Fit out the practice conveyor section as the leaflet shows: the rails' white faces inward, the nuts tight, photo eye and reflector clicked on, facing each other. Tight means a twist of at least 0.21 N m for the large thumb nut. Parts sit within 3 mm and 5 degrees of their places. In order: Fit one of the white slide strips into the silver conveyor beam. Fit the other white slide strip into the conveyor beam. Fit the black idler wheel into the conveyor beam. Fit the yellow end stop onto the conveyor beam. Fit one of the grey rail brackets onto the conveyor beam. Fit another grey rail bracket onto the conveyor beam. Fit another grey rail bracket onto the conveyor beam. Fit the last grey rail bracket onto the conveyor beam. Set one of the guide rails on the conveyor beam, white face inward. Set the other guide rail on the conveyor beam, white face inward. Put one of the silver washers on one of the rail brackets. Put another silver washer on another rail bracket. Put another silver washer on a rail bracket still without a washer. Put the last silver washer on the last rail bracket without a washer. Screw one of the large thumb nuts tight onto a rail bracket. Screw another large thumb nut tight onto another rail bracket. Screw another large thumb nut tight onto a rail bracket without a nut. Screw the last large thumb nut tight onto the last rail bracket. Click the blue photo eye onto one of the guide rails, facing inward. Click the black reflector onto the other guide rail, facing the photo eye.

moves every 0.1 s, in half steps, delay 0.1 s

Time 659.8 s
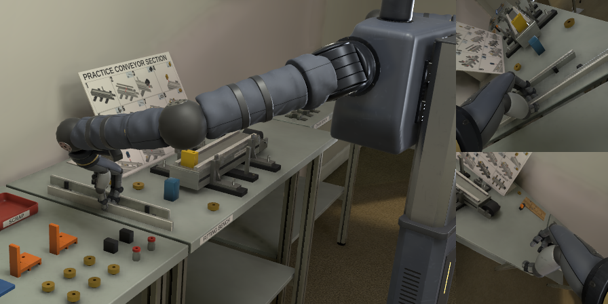C519 R595611759500600500412500547022t515521624i515573625m507544574r490540566l479539560e692561723 L444661613500600499452499412005t515465624i523444625m506445625r490460562l479461556e489590549

L510412514500494500500t501484494l500500498e501460476
L517400528500488500500e501458476
L529402549500480500500r500499498l500499498e502462478
L540418569500470498500
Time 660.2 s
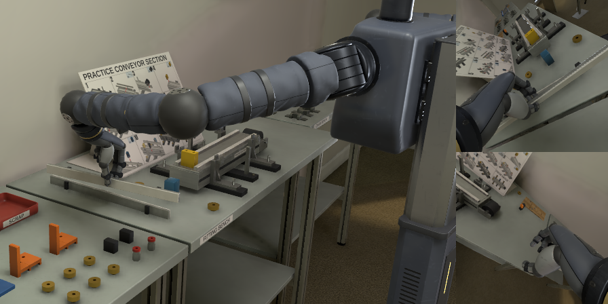C519 R595611759500600500412500547022t515521624i515573625m507544574r490540566l479539560e692561723 L446644616500600499457499410005t515464624i523444625m506445625r490460559l479461553e489583545

L548438581500462498500
L552462587500454500500m500509496r499499499l500499499
L554478589502450500500
L556488591502446500500
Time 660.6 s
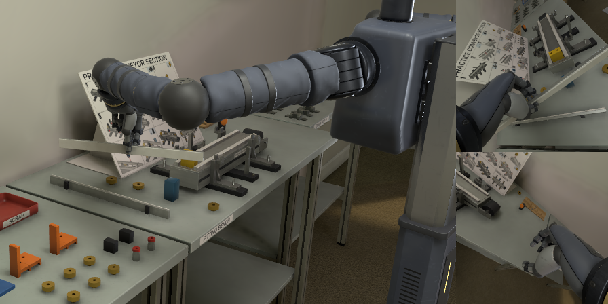C519 R595611760500600500412500547022t515521624i515573625m507544574r490540566l479539560e692561723 L455631633500600499483499402005t515464624i524444625m506445625r490459557l479460552e489578543

L554492591500442500500t500484494r500499499l500499499
L554492591500442500500e477494554
L554494589502442500500
L554492589502440500500
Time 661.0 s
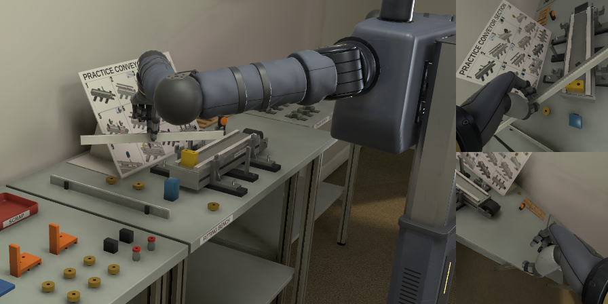C519 R595611759500600500412500547022t515521624i515573625m507544574r490540566l479539560e692561723 L467629652500600499524499403005t515464624i524444625m507445626r490458556l478458551e486578551

L554492591502440500500
L554492593502442500500
L554496593500444500500
L556500593500448500500e505512644
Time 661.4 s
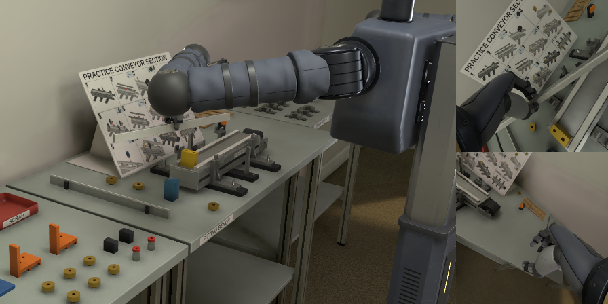C519 R595611759500600500412500547022t515521624i515573625m507544574r490540566l479539560e692561723 L479628672501600500562500422005t515464624i524444625m507445626r490458556l478458551e481581572

L556502593500454500500m498510495r500499499e517508640
L550510583500464500500e527514625
L542520569498474500500e530514599
L527532541498484500500
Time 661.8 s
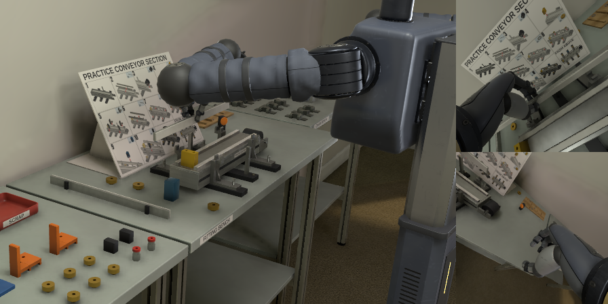C519 R595612760500600500412500547022t515521624i515573625m507544574r490540566l479539560e692561723 L490629692501600501585500447005t515465624i524444625m506445625r490457556l478458551e484584601

L512534516
L502522502
L500506498502500500500
hold
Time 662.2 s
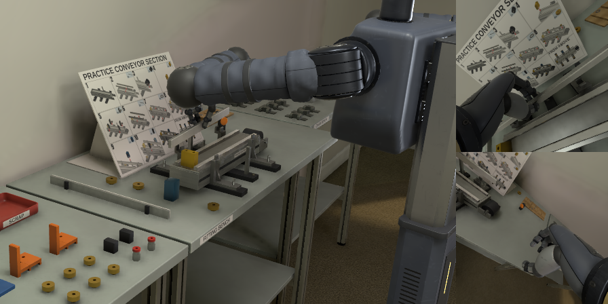C519 R595612760500600500412500547022t515521624i515573625m507544574r490540566l479539560e692561723 L494635698501600499588499453005t515465624i523444625m506445625r490457555l478458551e488587610

hold
L500504500500504504500
L500510500500510506500
L500510498500508504500
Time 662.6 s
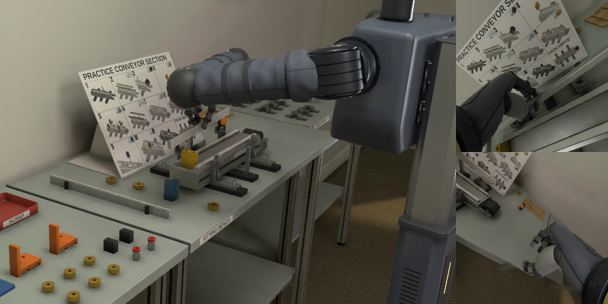C519 R595612760500600500412500547022t515521624i515573625m507544574r490540566l479539560e692561723 L494635698500600500588500452005t515465624i523444625m506445625r490457555l478458551e487588609

L502504498500506502500
L502502500
L500500500
hold
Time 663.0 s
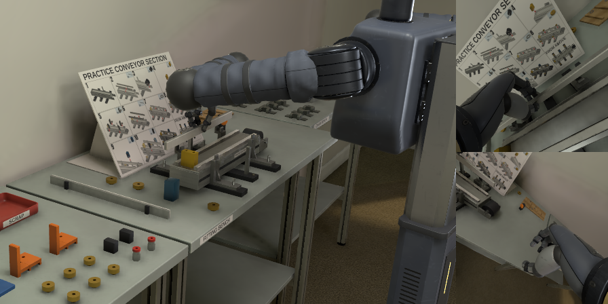C519 R595611760500600500412500547022t515521624i515573625m507544574r490540566l479539560e692561723 L494637698497600500585502448005t515465624i523444625m506445625r490457555l478458551e487588609

hold
hold
L500502498
L502508500
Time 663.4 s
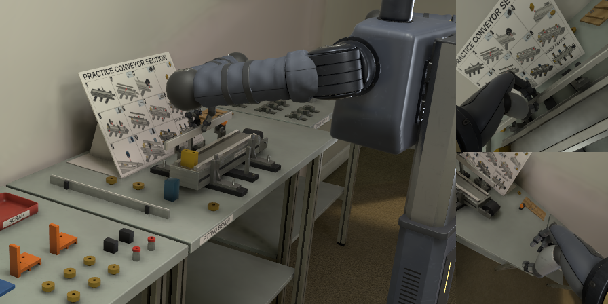C519 R595611760500600500412500547022t515521624i515573625m507544574r490540566l479539560e692561723 L494637698497600500585502448005t515465624i523444625m506445625r490457555l478458551e487588608

L502512500
L500510500
L500510498
L500510498
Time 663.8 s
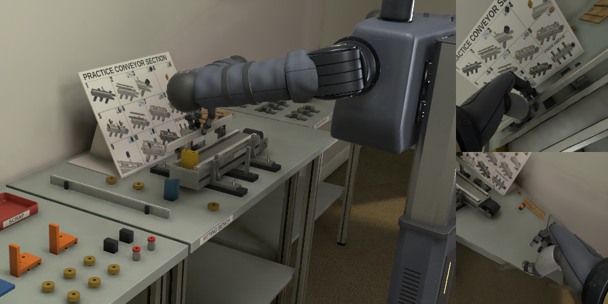C519 R595612760500600500412500547022t515521624i515573625m507544574r490540566l479539560e692561723 L494639698498600500585502448005t515465624i523444625m506445625r490457555l478458551e488590608

L500510500t500484495i499507498m500511494
L500508500
L500504500
hold
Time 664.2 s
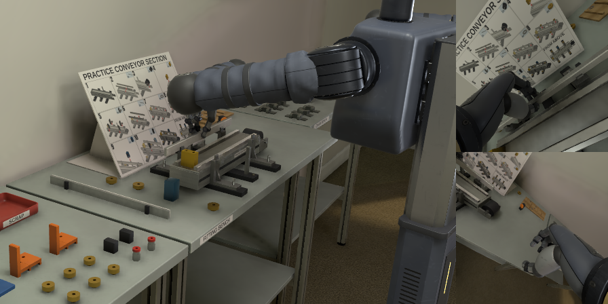C519 R595611760500600500412500547022t515521624i515573625m507544574r490540566l479539560e692561723 L494642698497600500585502448005t515465624i524444625m507446625r490457555l478458551e488591608

hold
L500500500t499487496i499505498m498508496
Lt500495498i499502499m499503498
Lt500501500i500499500m500499500
Lt500502500i500498500m501498500
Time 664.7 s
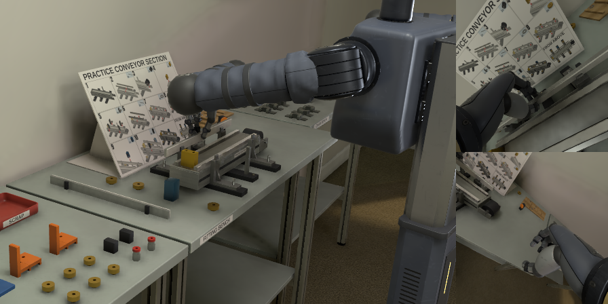C519 R595611760500600500412500547022t515521624i515573625m507544574r490540566l479539560e692561723 L494642698497600500585502448005t515465624i524444625m507446625r490457555l478458551e488591608

Lt500503500i500497500m501497500
Lt500504500i500496500m501496500
Lt500505500i500493500m500492500r500501502l500501501
Lt500503500m499493500r500502506l501502505
